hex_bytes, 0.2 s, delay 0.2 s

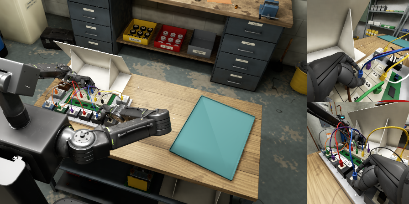R -245 1143 921, -66 75 -9, -14 -1 99, 13, tips 12 21 104, 13 58 106, 5 37 61, -8 34 54, -18 34 49. L -313 1158 1125, 49 68 -55, -71 -5 -70, 13, tips 12 -21 104, 12 -58 105, 6 -36 62, -9 -34 55, -18 -33 50. Base. Camera 1214, 3 74 67, 100 -5 0

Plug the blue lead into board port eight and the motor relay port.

8D37CB708800800800D3D8008008008008008008008008008007F280780C7F180C8DE848724800800800D55800800800800800800800800800800800800800800800800800800
